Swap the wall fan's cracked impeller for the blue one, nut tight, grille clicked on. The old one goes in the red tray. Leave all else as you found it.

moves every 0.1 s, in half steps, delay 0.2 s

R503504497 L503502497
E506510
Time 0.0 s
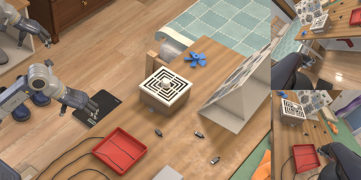C547 R456807508500600500599500512096t515488623i521606624m504606625r487607622l472604602e377809484 L403807595500600501401500488096t515512623i521394624m504394625r487393622l472396602e341822590

E521534
E538561
E548576
E543569
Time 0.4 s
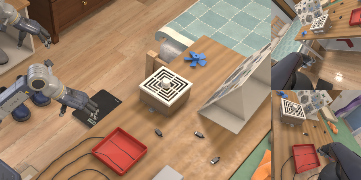C547 R456807508500600500599500512096t515488623i521606624m504606625r487607622l472604602e377810484 L403807594500600500401500488096t515512623i521394624m504394625r487393622l472396602e341822590

hold
hold
hold
hold
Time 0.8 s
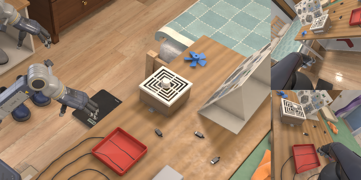C547 R456807508500600500599500512096t515488623i521606624m504606625r487607622l472604602e377810484 L403807595500600500401500488096t515512623i521394624m504394625r487393622l472396602e341822590

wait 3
R503502499 L504502497
R503492499e501486507 L504490497e496488503
R504474500e501468507 L504474497e496470505
R505460498e503456508 L504460497e498460504
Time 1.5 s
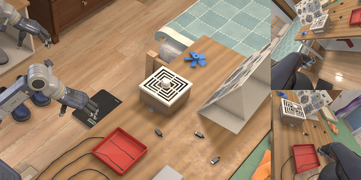C547 R456807508500600500599500512096t515488623i521606624m504606625r487607622l472604602e377810484 L403806594500600500401500488096t515512623i521394624m504394625r487393622l472396602e341822590

R504454497e505454507 L503454499e505456504
R504454497e505454507 L504452497e508456506
R504460497e503456508 L504460497e500458504
R504474497e497462507 L504472497e486464502
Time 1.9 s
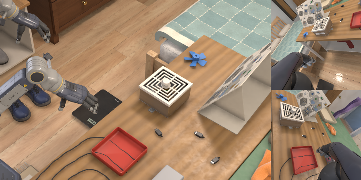C547 R456798508500600500599500512096t515488623i521606624m504606625r487607622l472604602e378801484 L403798595500600500401500488096t515512623i521394624m504394625r487393622l472396602e342814590

R503490499e493478505 Le481478502
hold
hold
hold
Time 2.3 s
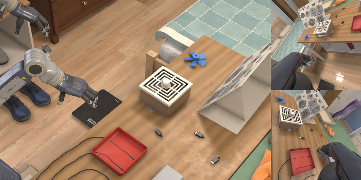C547 R456792508500600500599500512096t515488623i521606624m504606625r487607622l472604602e377794484 L403791594500600500401500488096t515512623i521394624m504394625r487393622l472396602e341806590

hold
hold
B503503497
B508508490
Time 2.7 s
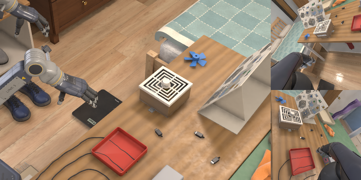C547 R456792508500600500599500512096t515488623i521606624m504606625r487607622l472604602e377794484 L403791594500600500401500488096t515512623i521394624m504394625r487393622l472396602e341806590

B515514482
B521519475
B527525468
B533530461
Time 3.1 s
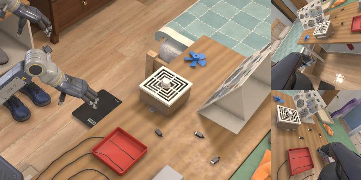C547 R457791506501600500600499509096t515488623i521606624m504606625r487607622l472604602e379794485 L407790595501600501400501491096t515512623i521394624m504394625r487393622l472396602e345806592

B538534456
B541537451
B545540447
B548542443
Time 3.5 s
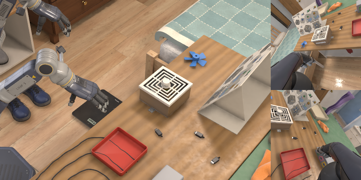C547 R467791504500600500600500497096t515488623i521606624m504606625r487607622l472604602e386794491 L427791597500600500400500502096t515512623i521394624m504394625r487393622l472396602e365806601

B551543441
B552545440
B552545439
B551544440
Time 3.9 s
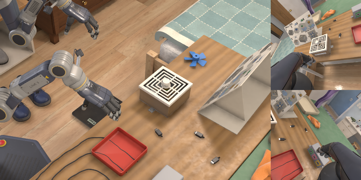C547 R478791497500600500598500480096t515488623i521606624m504606625r487607622l472604602e397794498 L455791596501600500402501520096t515512623i521394624m504394625r487393622l472396602e395806610

B550544442
B547542444
B544538447
B540535453
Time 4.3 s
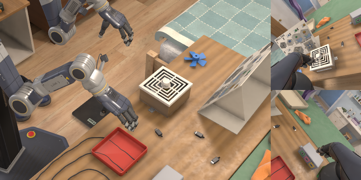C547 R493792488500600499593500463096t515488623i521606624m504606625r487607622l472604602e408795503 L488792590500600499407500537096t515512623i521394624m504394625r487393622l472396602e429806613

B536533458
B531529464
B525523470
B519518477
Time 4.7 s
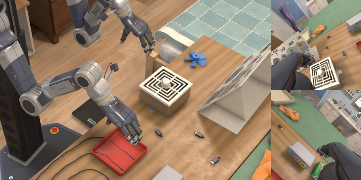C547 R498792477500600500586500449096t515488623i521606624m504606625r487607622l472604602e419795505 L508791578501600500414501551096t515512623i521394624m504394625r487393622l472396602e456806611

B513512484
B506506492
hold
hold
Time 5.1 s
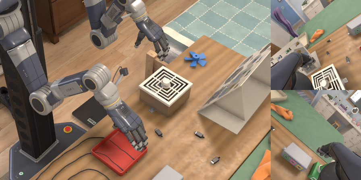C547 R502792472500600500582500443096t515488623i521606624m504606625r487607622l472604602e424795506 L520791572500600500418500557096t515512623i521394624m504394625r487393622l472396602e469806609

hold
R501504498
hold
hold
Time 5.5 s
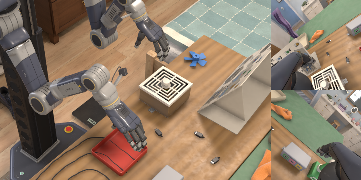C547 R501792472500600500582500442096t515488623i521606624m504606625r487607622l472604602e425795506 L519791572501600500418501557096t515512623i521394624m504394625r487393622l472396602e470806609

hold
hold
hold
R496500499 L495500497500500500500
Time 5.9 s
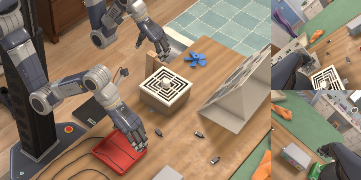C547 R502792472500600500582500442096t515488623i521606624m504606625r487607622l472604602e425795506 L520791572500600500418500557096t515512623i521394624m504394625r487393622l472396602e470806609

hold
Li501500500r500511501l500502501
Li502500500m501500500r500542494l502524507
Li502500500m502500500r502563467l506554496
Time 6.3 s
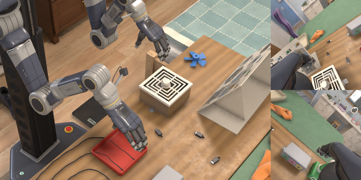C547 R501791472500600500582500442096t515488623i521606624m504606625r487607622l472604602e425795506 L520791572501600499418501557096t515512623i521394624m504394625r487393622l472396602e469806609

Lr503549448l507560468
Ll505537455
Lr501503481l501510466
Ll500500486
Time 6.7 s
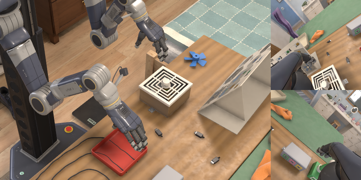C547 R501791472500600500582500442096t515488623i521606624m504606625r487607622l472604602e425794506 L520791572501600499418501557096t515512623i523394624m506394625r489458589l477452596e469806609

Rt500501500i500499500m500499500r500499500 Lt500499500i500502501m500501500r500500495l500499494
R478502496500502500500t500509501i500491501m500491500r500491500l500493504 L510510505500496500500t500491501i500512501m500509500
R450502492500506500500t500512501i500487501m500488500r500488500l500491505 L532526516500488500500t500489501i500514501m500512500
R424500489500510500500t500515501i500486501m500488500r500488500l501491504 L544544522500484500500t500486501i501511500m500512500
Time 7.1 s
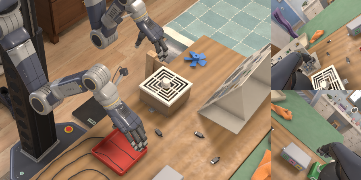C547 R501791472500600500582500442096t515488623i521605624m504606625r487606622l472604602e425794506 L520791572501600499418501557096t515512623i523395624m506394625r490460569l478462562e469806609

R407500488500510500500t500512500i500489500m500488500r500488500l501490504 L549558525502482499500t500488500i501509500m500512500
R400502486502510499500t500508500i500497500m500498500r500493500l500495502 L545568524502482499500t500494500i500504500m500505500
R397502484502512501500t501527497i500486499m500492499r500495500l500495501 L537576518500486500500t500496500i500504500m500505500
R399500484501512502500t500506500i500497500m500498500 L529582512500490500500t500493500i500501500
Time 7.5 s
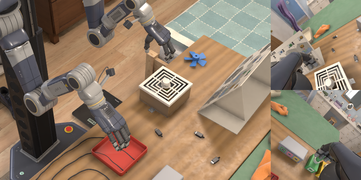C547 R487791470501600499578499437070t515505625i521588626m504591625r488591622l473593608e418799508 L529799577500600500412501548072t515496624i524411626m506409625r490460566l479461560e465808614

R399500484501512502500t501519497i500488499m500491499 L519586507500492500500t501482499i499507500m500508499r500499498l500499498
R399502484502512501500t499487501i500506500m500500501l500501499 L509582504t500493500i500503500m500504500r500499499l500500499
R397502484502512501500i500506500m500501500l500501499 L502570501501498498500t500506500i500499500m500499500r500500501l501500500
R399500484501512502500 L498546499r500500501
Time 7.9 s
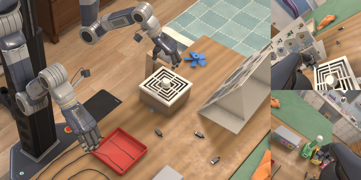C547 R465790467501600499572499430046t516521624i521580625m504585625r488586622l473585610e410803512 L536817581500600500409500540056t515486624i524416626m506415625r490460566l478461559e456810620

R401500483501512502500m500501500l499501500 L497520497l500500501
R414502485502510501500l499501500
R432504489502508501500l499502499
R456502492l500503499
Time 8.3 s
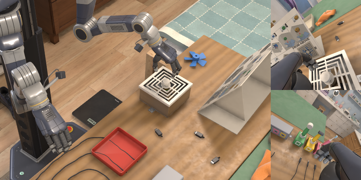C547 R443790464501600499564499424061t514509625i521585625m504586625r488586622l474583611e403805515 L537827581501600500408501540062t515491624i524415626m506415625r490460566l479461559e450810624

R482502495l499505498
hold
hold
R498504499501500502500l500501499
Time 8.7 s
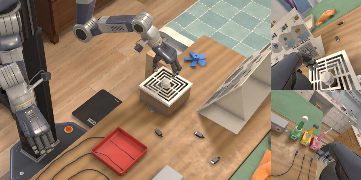C547 R433790463501600500562499421062t514508625i521585625m504586625r488586622l474583611e401806515 L537827581501600500408501540062t515492624i524415626m506414625r490460566l478461560e450810624

hold
L494502495
Rl499501500 L492504494
hold
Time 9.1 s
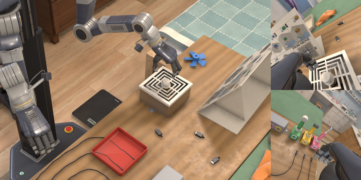C547 R433790463500600500561500421062t514508625i521585625m504586625r488586622l474582611e401806515 L537827581501600500408501540062t515492624i524415626m506414625r490460566l478461560e450810624

L494502495
Rl500503499
Rl500503499
Rl500502499 Lt500497500i500502500m500502500
